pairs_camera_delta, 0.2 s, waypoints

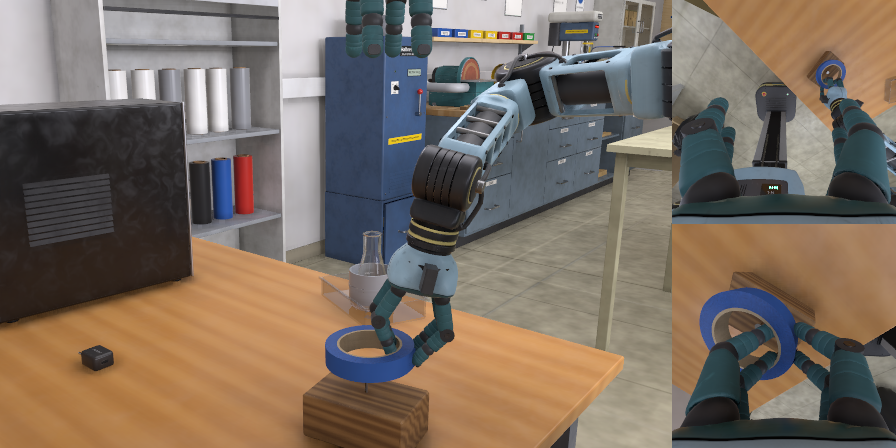R 85 154 831, -21 95 25, 98 20 5, 15, tips 18 -14 130, 19 17 130, -19 16 130, -19 -15 131. L 41 -154 557, 0 97 25, -8 -25 97, 112, tips 19 66 131, 19 -66 131, -19 -66 131, -19 66 131. Camera 480, 0 -97 -25

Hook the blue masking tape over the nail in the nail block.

R: position x=+1 y=+14 z=+4 rotation rx=+0.0 ry=+0.0 rz=+0.1 grip=-15 thumb thumb_x=+0 thumb_y=+10 thumb_z=-4 index index_x=+0 index_y=-17 index_z=-7 middle middle_x=+0 middle_y=-17 middle_z=-7 ring ring_x=+0 ring_y=+16 ring_z=-7 | L: position x=+0 y=+0 z=+0
